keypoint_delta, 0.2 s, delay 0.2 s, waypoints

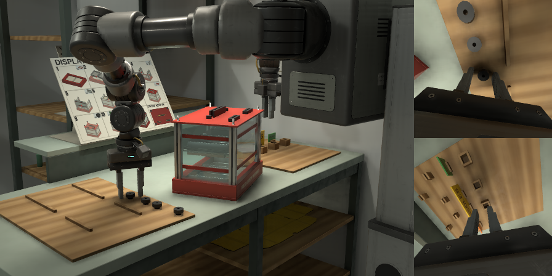R 226 307 1756, 0 100 0, 62 0 -78, 20. L -207 429 1238, 0 100 0, -94 0 -35, 42. Base. Camera 454, 0 22 98, 100 0 0

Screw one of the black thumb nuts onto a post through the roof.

R500500500499499500499499501 L500500500504500501496500498 B500500500
